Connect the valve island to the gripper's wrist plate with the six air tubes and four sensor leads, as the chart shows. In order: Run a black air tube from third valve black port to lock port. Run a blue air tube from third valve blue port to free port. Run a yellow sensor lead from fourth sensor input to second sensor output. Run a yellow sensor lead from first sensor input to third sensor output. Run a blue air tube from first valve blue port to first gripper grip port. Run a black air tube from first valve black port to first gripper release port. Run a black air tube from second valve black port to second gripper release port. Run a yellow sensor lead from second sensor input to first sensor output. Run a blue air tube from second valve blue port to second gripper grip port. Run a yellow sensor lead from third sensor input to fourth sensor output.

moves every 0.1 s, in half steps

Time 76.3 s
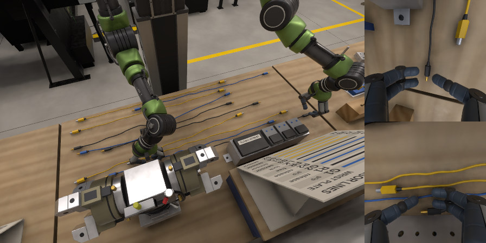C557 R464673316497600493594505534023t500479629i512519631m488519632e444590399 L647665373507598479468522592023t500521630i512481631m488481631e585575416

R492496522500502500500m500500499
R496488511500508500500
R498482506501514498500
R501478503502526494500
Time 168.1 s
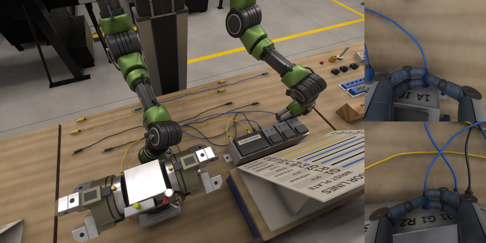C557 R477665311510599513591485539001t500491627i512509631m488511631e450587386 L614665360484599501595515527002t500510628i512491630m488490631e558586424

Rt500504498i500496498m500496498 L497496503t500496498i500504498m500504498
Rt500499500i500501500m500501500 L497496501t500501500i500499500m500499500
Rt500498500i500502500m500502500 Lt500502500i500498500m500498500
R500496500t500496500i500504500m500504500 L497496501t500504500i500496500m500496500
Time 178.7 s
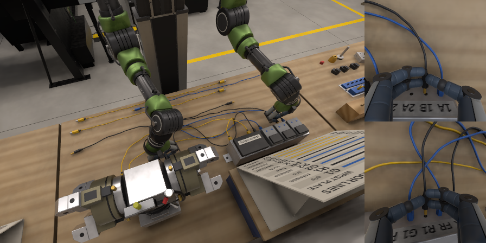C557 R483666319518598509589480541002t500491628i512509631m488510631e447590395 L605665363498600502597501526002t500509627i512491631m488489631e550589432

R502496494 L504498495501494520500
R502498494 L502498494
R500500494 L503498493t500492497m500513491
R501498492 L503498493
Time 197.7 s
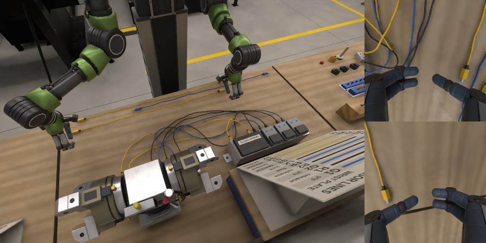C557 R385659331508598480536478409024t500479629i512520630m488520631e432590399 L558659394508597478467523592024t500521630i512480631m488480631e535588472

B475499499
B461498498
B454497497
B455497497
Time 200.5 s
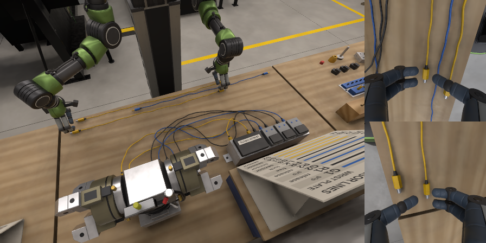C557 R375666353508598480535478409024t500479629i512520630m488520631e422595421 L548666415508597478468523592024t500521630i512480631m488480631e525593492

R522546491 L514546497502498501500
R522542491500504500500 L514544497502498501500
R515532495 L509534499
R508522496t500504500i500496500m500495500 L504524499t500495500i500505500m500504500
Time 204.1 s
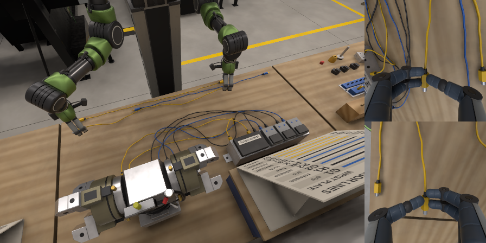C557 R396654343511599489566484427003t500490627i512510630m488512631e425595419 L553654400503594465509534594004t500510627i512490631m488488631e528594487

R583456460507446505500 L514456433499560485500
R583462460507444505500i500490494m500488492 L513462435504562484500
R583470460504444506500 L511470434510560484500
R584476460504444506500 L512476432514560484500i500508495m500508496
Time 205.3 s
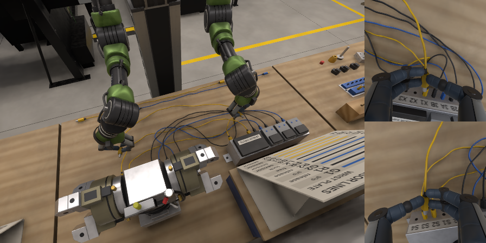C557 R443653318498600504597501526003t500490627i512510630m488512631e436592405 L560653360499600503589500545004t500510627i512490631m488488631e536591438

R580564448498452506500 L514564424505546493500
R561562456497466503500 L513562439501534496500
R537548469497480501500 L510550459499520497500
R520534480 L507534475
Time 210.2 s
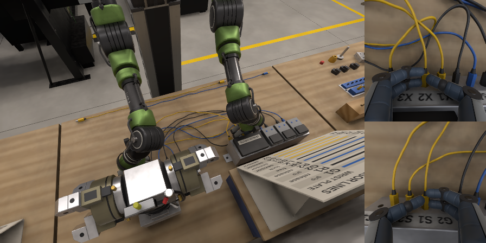C557 R456665303494600504590503544003t500490628i512510631m488512632e447582385 L565666342502600506596496528004t500510627i512490631m488488631e539577413

R501496504t500511493i500490494m500489494 L499496504t500489493i500510494m500510493
Rt500504498i500496498m500496498 Lt500496498i500504498m500504498
Rt500499500i500501500m500501500 Lt500501500i500499500m500499500
R502496501t500498500i500502500m500502500 Lt500502500i500498500m500498500
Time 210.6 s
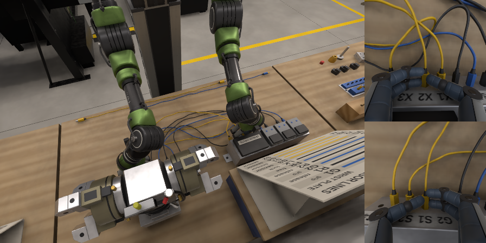C557 R456665304494600504590503544004t500490628i512510631m488513632e446583386 L565665342502600505596496528005t500511627i512490631m488487632e538579415

R502496501t500496500i500504500m500504500 L500496500t500504500i500496500m500497500
R501488504t500495500i500505500m500504500 L499488502t500504500i500496500m500496500
R498478510500502500500 L499478508i500496500
R496470524501510498500t500494501i500506500m500504499 L509470529499490502500t500505501i500494500m500495499
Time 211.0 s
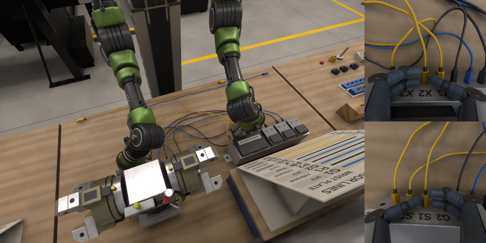C557 R456663304494600504590503543014t500485628i512515631m488517632e446583387 L565663343502600505596496529013t500515627i512485631m488483632e538579416

R494466540499520497500 L520468552499480502500t500505502m500497499
R490468562499534496500t500496501 L535468579497466503500
R489470577500544494500t500498501 L547470600496458505500
R486476591501554492500 L559476619495448507500t500502501
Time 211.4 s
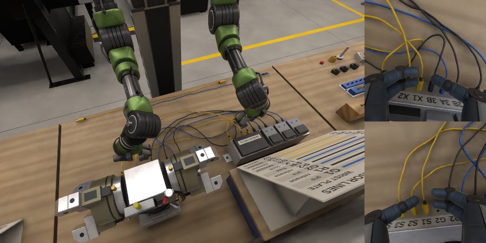C557 R455658315499600504597500523021t500480629i512519631m488519631e442588396 L571658356499600503588499548021t500519629i512481631m488481631e540586428

R485480601502560490500i500500499 L565482632495442509500
R483486607500564489500 L569488640493438508500t500501500
R482492610498564489500 L568492641494438506500
R481496612490560486500 L567496643494438504500
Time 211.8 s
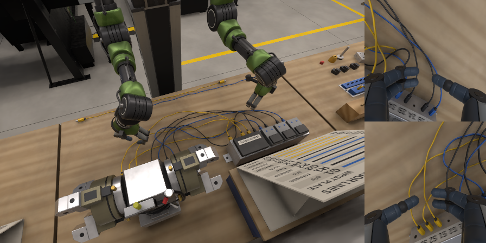C557 R452655333507600501599494485021t500480629i512519630m488519631e437593409 L583656380494600497564506576022t500520629i512481631m488481631e541593446

R482500615483558483500 L567498645492436504500
R482504615479556482500 L567502645492436504500
R482508615479558482500 L567506643491438501500
R483510611485560482500 L565510638491440501500
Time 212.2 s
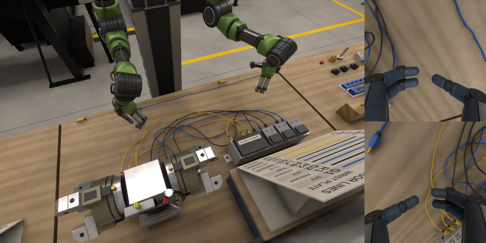C557 R449656353515598484586480454021t500480629i512519630m488519631e428596432 L595656405494599489530512594022t500520629i512481631m488481631e539595460

R485514605491562484500 L565514634492442499500
R485518601497562486500 L562518629494442500500
R486522599500564489500 L562522629494442498500
R486528599505564493500 L560528628492444497500
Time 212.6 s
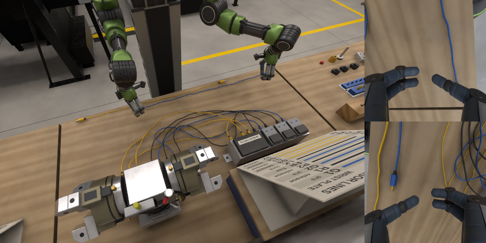C557 R447660370515596476561472426021t500480629i512519630m488519631e422594450 L606659428499598482495518598022t500520629i512481631m488481631e535596467

R486532597510562495500 L557534625493446495500
R488534581513552498500 L547534604495454496500
R491530561512538502500 L537530579497466497500
R493522538508524503500 L523524549499478497500
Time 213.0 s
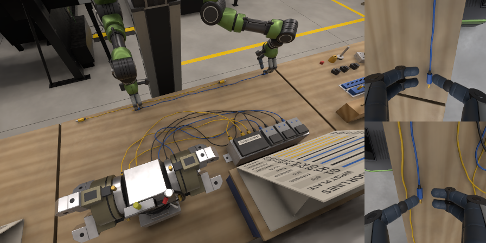C557 R445665384508597479536477410021t500480629i512519630m488519631e419591459 L615665446506598479470522593022t500520629i512481631m488481631e535596468

R494514521504512501500 L514516526501488498500
R497508509 L506508513
hold
hold
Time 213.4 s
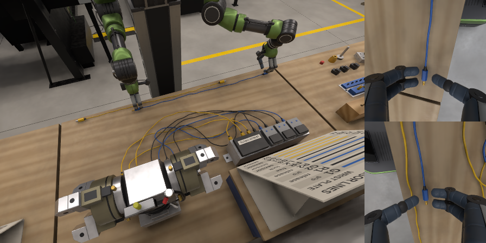C557 R444667386507598479533478408021t500480629i512519630m488519631e418591461 L616667448507598480467522592022t500520629i512481631m488481631e536596468

L497498501
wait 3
R498500499 L498500499
R499500497
hold
hold
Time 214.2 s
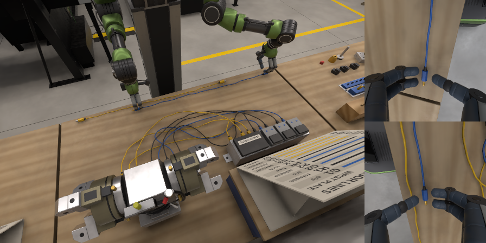C557 R444667385507598479533478408021t500480629i512519630m488519631e418591460 L616667448507598480467521592022t500520629i512481631m488481631e536596468

hold
R499514497 L503514497
R500528494 L508528496
R501536492 L510534495
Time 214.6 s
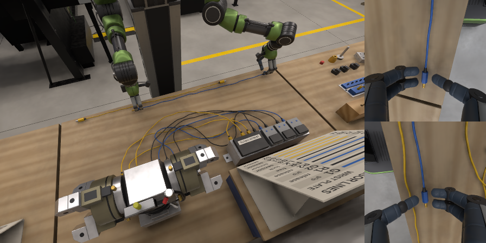C557 R445670385507598479533478408021t500480629i512519630m488519631e419591459 L616670447507598480467521592022t500520629i512481631m488481631e537596467

R501532492500498500500 L510530495
R500526494 L508524496
R499518497t500504500i500496500m500495499 L503518497t500496500i500505500m500505500
R501512498t500505500i500495500 Lt500496501
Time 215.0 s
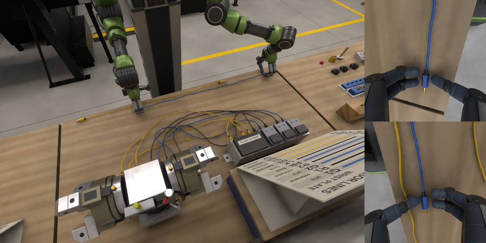C557 R445674384507598480534479408017t500483628i512517630m488517631e420592457 L618674447507598480467521592018t500517628i512483631m488483631e540596467

Rm500495499 L498510499i500505500m500505500
R501508496t500503502i500495500m500495500 Lt500497502i500506500m500505500
Rt500502502i500495500m500495500 Lt500497502i500505500m500505500
Rt500502502i500495500m500495500 Li500506500m500505500
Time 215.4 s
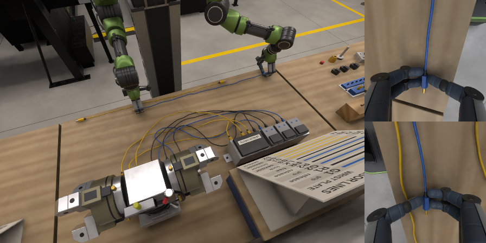C557 R445674384507598480534479408006t500489627i512512631m488513631e420592457 L618674447507598480467521592007t500512628i512489631m488488631e540596467

Rt500497502i500495500m500501500 Lt500503502i500506500m500500499
Rt500500501i500499499m500498499 Lt500499500i500502498m500503498
Rt500502500i500498498m500497498 Lt500498500i500503498m500504498
R501504498 L499504497
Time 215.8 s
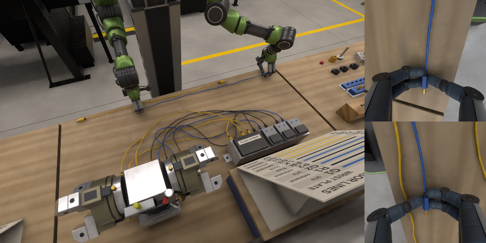C557 R445674384507598480534479408005t500489627i512511630m488512630e420592457 L618674447507598480467521592006t500512627i512490631m488488631e540596467

R501500498i500498499 L501502498t500498500
R501496498 L499498497
R501492498 L499494497
R500488500 L498488499
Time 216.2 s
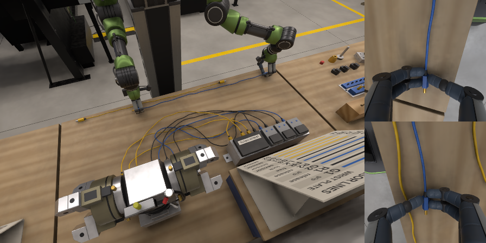C557 R445674383507598480534478408005t500489629i512510630m488512630e420592457 L618674446507598480467521592006t500512628i512491631m488489631e540596467

R499482502 L497482501
R498480506m500497499 L496478505
R498480506i500498499 L496478505
R499486504t500503499i500497499m500496499 L497484503
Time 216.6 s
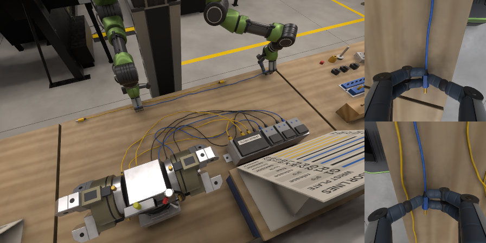C557 R445670384507598479534478408004t500489628i512510630m488511630e419592458 L618670447507598480467522592005t500512628i512491631m488490631e539596467

R499490502t500504498 L497490501t500497499
Ri500496498m500496498 Li500503498m500503498
Rt500505497m500495497 Lt500496498m500504498
Rt500505497i500495498m500494497 L499498502t500496498i500504498
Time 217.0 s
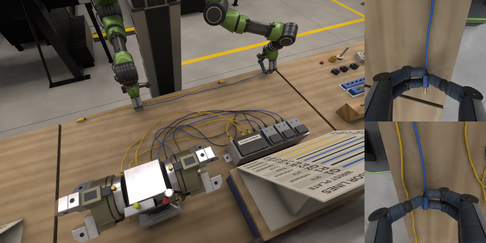C557 R445669384507598479534478408003t500490628i512510630m488511631e419591458 L618670447507598480467521592004t500511628i512491631m488490631e538596467

Rt500506497 Lt500495498m500505498
Ri500495497 Li500505497m500505497
Rt500506497i500494497m500493496 L498498499t500495497m500506497
R500488494498494499500t500506497i500493496m500492496 L497488490500506500500t500494497i500506496m500507496
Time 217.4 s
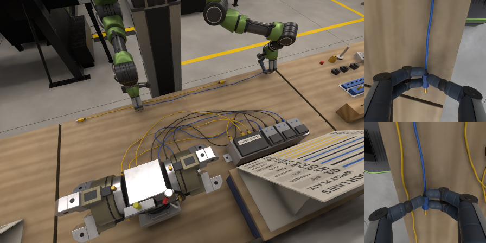C557 R445669384507598479534478408002t500490628i512509631m488511631e419591458 L617669447507598480467521592003t500511628i512491631m488490631e538596467

R502474482498486499500 L494474476500514500500
R506458466492476497500t500507496m500491495 L489458460500524500500
R508448454489466496500 L484446443500532500500t500493497i500507496m500508496
R511442440484456496500t500508495i500492495m500491494 L480438425500542500500
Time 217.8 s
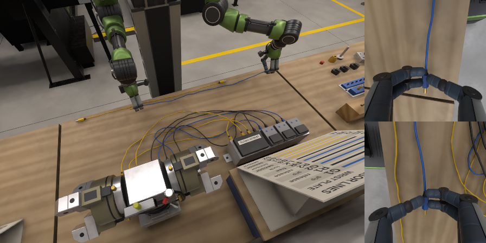C557 R446662378512596476548473416002t500490627i512509631m488511631e420592457 L616662439504598479482521596002t500510628i512491631m488490631e537596467

R513438428483446500500 L477436411499550502500t500493496i500508495m500509495
R516440421484440503500t500509495i500491494m500490493 L475438404499556502500
R515446416490436505500 L473444399499558502500t500492495i500509494m500510493
R516454414495434507500 L471454398499562502500
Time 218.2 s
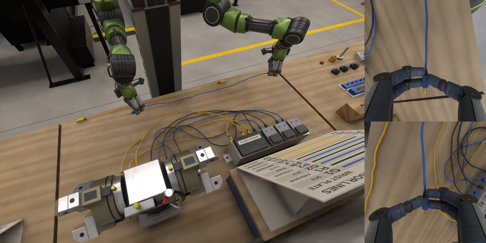C557 R450652363520595475574468441002t500491627i512509630m488511631e422594450 L611652422496598480515521597002t500509627i512491631m488490631e539596465

R517460412500434511500t500509495i500490493m500488492 L470462396499562502500
R517470411507436511500 L468470393499564502500t500491495i500511494m500511493
R518478409513440511500 L467478392500566500500
R518488409516440510500 L467488390500566500500i500511493m500512492
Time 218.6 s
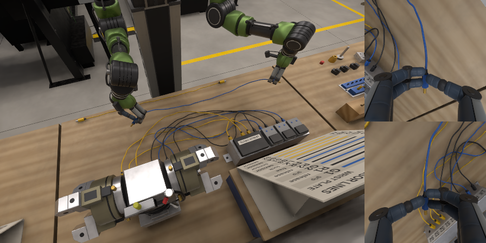C557 R453647347522597488593476473002t500491627i512509630m488511631e428596433 L606647403488598484551520584002t500509627i512492631m488490631e542595459

R518498409514440509500 L467498390500566500500
R519510407511438506500 L468512389499566502500
R519522407505438504500 L469524387500566500500
R520540403499436502500 L470542383500564500500
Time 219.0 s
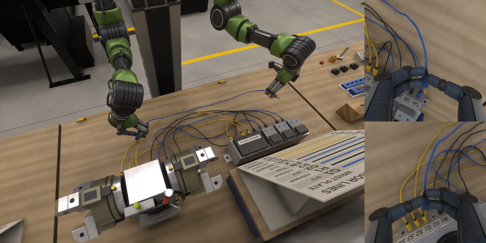C557 R457649331520598503598480508002t500491627i512509630m488511631e434594415 L600650383482598491580520557002t500509627i512492631m488490631e546593450

R521558399497436501500 L473558380500562500500
R522568410498446499500 L480566395498552499500
R520568426498462499500 L488564415498538499500
R514554450496478499500t500509496i500489493 L495552443498524499500
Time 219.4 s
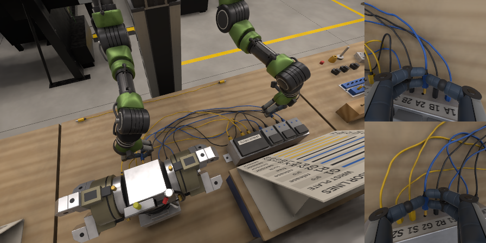C557 R460661315518598509591480537002t500491627i512509630m488511631e439590400 L597661365480598498593520531002t500509627i512492631m488490631e550589437

R509538469496488499500 L498538465
R505522487 L501524485
R502512494 L500512494498502499500
R501506496 L501504496
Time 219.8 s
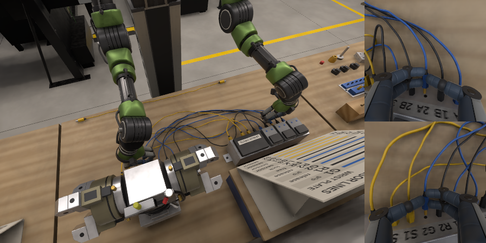C557 R461665312518598508589480541002t500491627i512509631m488511631e440588395 L597665361480598498594520527002t500509627i512492631m488490631e552586432

R501502496 L501500496
L501498496
R501498498t500508497m500487491 L501498498
L500498500
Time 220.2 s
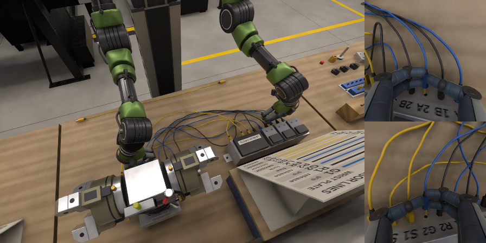C557 R462666311518598508589480541002t500491628i512509631m488511631e441588395 L598665360480598498594520527002t500509627i512492631m488490631e553586431

hold
R499498502
Lt500492496i500511492m500513491
hold
hold
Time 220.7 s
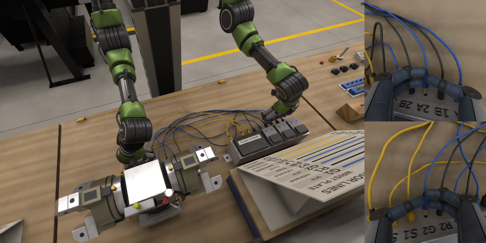C557 R462666311519598508589480541002t500491628i512509631m488510631e441588394 L598665360480598498594520527002t500510628i512492631m488490631e553586431

R500498500504500501500 L500498500501498504500
R503496499508500501500 L503498499503496510500
R503496497 L503498497502496511500
R502498494 L503498497
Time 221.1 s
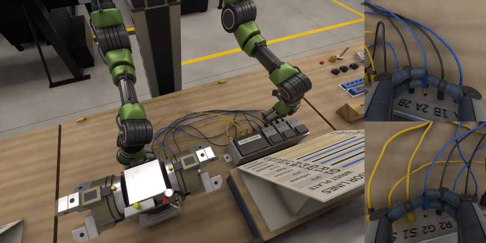C557 R462665311518598511589479540002t500491628i512509631m488510631e442586392 L598666360476597498593523529002t500510628i512492631m488490631e555584429

R502498494 L502498494
R501498492 L502498494
R503498492 L503498492
R503498492 L503498491
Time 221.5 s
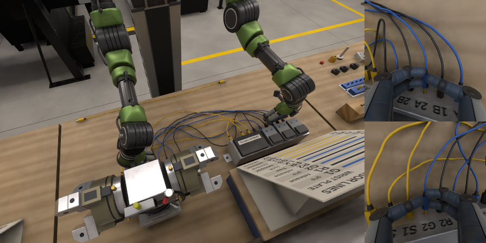C557 R462665309518598512589479540002t500491628i512509631m488510631e442585390 L598666359475597499592525529002t500510628i512492631m488490631e556583427

R503498492
L503498492
Rt500508497i500489492m500487490
hold
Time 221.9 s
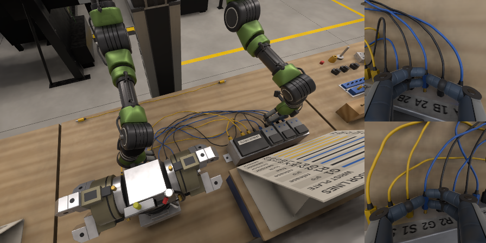C557 R463665309518598512589479540002t500491628i512509631m488510631e443585389 L599665358475597499592524529002t500510628i512492631m488490631e556582426

hold
R505498487497498508500t500509496i500487491m500486488 L504498484503500492500t500491496i500513491m500514489
R509498476495498515500t500510495i500487490m500485487 L507498475505500485500t500490495i500513490m500515488
R512498468i500486490m500484487 L512498468504500484500i500514490
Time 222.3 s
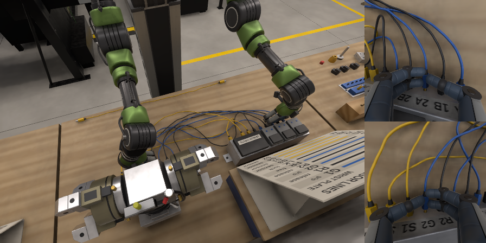C557 R463665308514598511590483540002t500491628i512509631m488510631e444584387 L599665357479598500593520530002t500510628i512492631m488490631e556581424

R511498470497500508500 L511498470
R510496472 L510496472
R509496476t500514490i500488493m500487492 L509496476t500487491i500512492m500513492
hold
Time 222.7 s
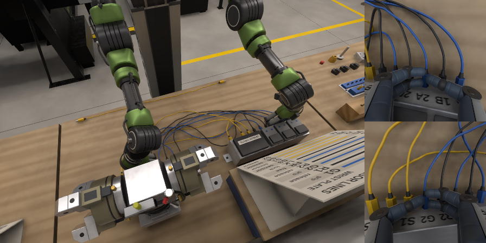C557 R463665306510599510590486541001t500491628i512509631m488510631e446581384 L600665355482598502594517530002t500510628i512492631m488490631e557579421

hold
hold
R506498489 L504498489
R503498499 L501498498t500486490i500513491m500514491
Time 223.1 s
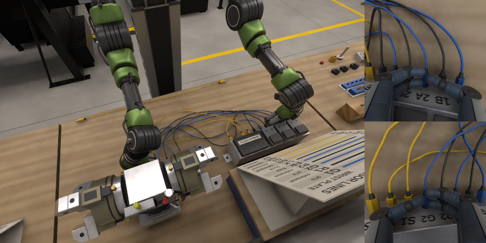C557 R463665306511599510590486540001t500491628i512509631m488511632e446581384 L600665355482598501594517530002t500509628i512492631m488490631e557579421

R501498503 L499498502
R501498504t500511493i500490494m500489494 L499498504t500489493i500510494m500510494
Rt500504498i500496498m500496498 Lt500496498i500504498m500504498
Rt500499500i500501500m500501500 Lt500501500i500499500m500499500
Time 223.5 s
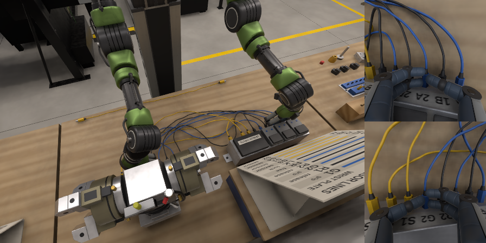C557 R463665306511599509590486540002t500491628i512510631m488511632e445583386 L600665355482598501594517530002t500510628i512491631m488490632e556581423

Rt500498500i500502500m500503500 Lt500502500i500498500m500498500
Rt500496500i500504500m500504500 Lt500504500i500496500m500496500
R499490504t500495500i500505500m500505500 L497490501t500505500i500495500m500495500
R495478509500502500500t500495501 L495478507t500505501i500494500m500495500
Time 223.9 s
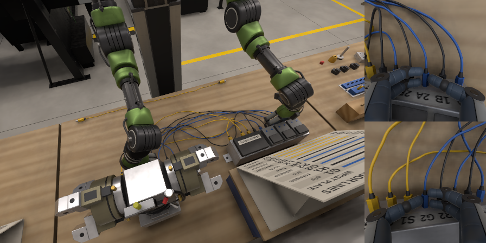C557 R464664306511599509590486541010t500487628i512513631m488515632e445583386 L600665355483598501594516530011t500514628i512487631m488486632e555581423

R481470519500510500500t500492501i500508499m500508499 L488470521500490500500t500509501i500491499m500492499
R461468533501520498500m500505499 L478466539499480502500t500506501i500493499m500495499
R438470548499532497500t500495501i500505500 L466468558499468502500t500504501
R421472559499542497500i500502500 L457470572497460501500
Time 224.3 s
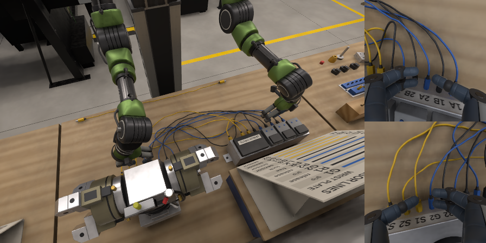C557 R456659312513599507595486528023t500480629i512520631m488520631e441587393 L596659362482598498589517542023t500520629i512480630m488480631e552586431

R405476570499550497500 L448476585497450501500
R396480577501556498500 L443482594497444501500
R390486582501560498500 L441488600497440501500
R389492583501560498500 L438492601497440501500
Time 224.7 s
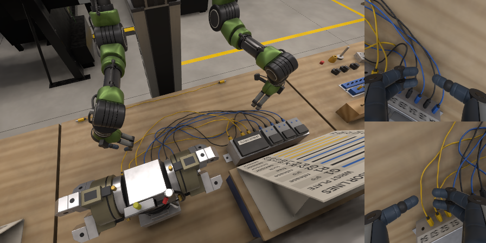C557 R438656325516599502599484495024t500479629i512520631m488520631e433593407 L586656378485598490570518569024t500521629i512480630m488480631e544593447

R389496583499560497500 L438496601499440502500
R389500583499560497500 L438500601497440501500
R389502583499560497500 L438504601494440500500
R390506586498560499500 L437506603491442497500
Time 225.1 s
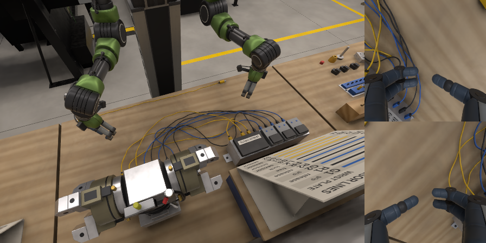C557 R419656339518598494590481460024t500479629i512520631m488520631e429595420 L575656395490598482541521589024t500521629i512480630m488480631e535596464

R390510586498560499500 L437510603489444496500
R391514584498562499500 L438514601488444498500
R392518582498560499500 L441518600492442499500
R394522581499560502500 L441522598497440501500
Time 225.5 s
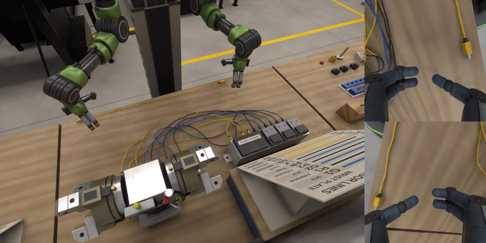C557 R399658354515598486568479430024t500479629i512520631m488520631e428596430 L564659413500596474508526596024t500521629i512480630m488480631e524594485

R395528579499558502500 L443528594503440503500
R401532575497556501500 L444532590506442506500
R416534563497546501500 L454534575507450505500
R437532550499534502500 L464530557505462504500
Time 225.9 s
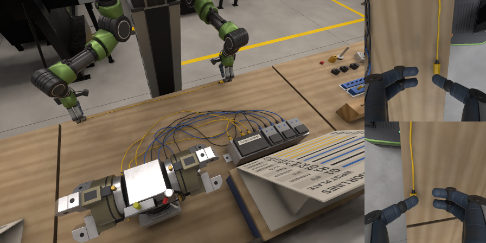C557 R382664366510598481543478412024t500479629i512520631m488520631e430596433 L555664428507597478475523594024t500521629i512480630m488480631e518590498

R461524531499522502500 L478524537502478501500
R479516518501512503500 L488516521502488501500
hold
R497502503 L499504504
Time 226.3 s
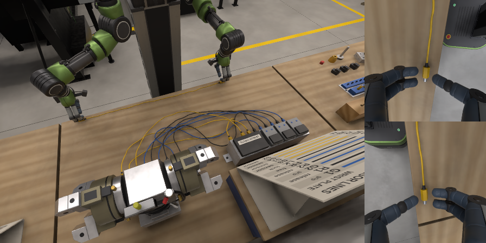C557 R378667369508598480536479409024t500479629i512520631m488520631e430596433 L553667431508598480468522592024t500521629i512480630m488480631e516589501

R500500500500500500500
hold
hold
R499498502
hold
hold
L502500501
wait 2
L501500503
hold
